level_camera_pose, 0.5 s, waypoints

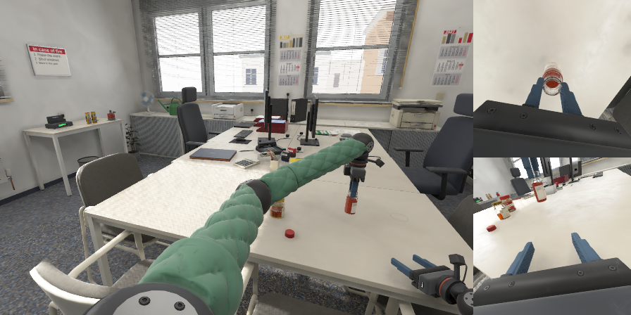R 553 572 627, -18 18 97, 98 0 18, 73. L 478 451 882, 0 100 1, -30 1 -95, 32. Camera 613, 0 32 95, 100 1 0
R638643407482518597598500518073 L619613471500600501470501405032

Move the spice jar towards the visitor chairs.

R638643407483518597598500518073 L633612425500600500459500409023
